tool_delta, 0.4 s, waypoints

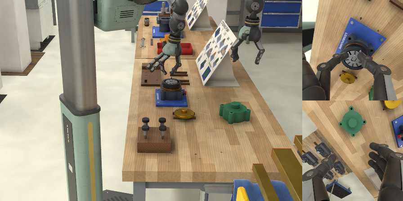R 420 548 1672, -4 100 -2, -90 -3 44, 75, tips 0 -47 145, 23 45 146, 0 45 147, -23 45 147. L 94 674 1844, -14 99 -6, 91 15 38, 19, tips 0 20 146, 23 -103 129, 0 -16 146, -23 -102 129. Base. Camera 806, 1 41 91, 100 -1 0

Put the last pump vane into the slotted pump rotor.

R499501500500500500499t500500500i500501500m500500500r500501500 L573486524500492449498t500497499i500500500m500500500r500500500 B500500500
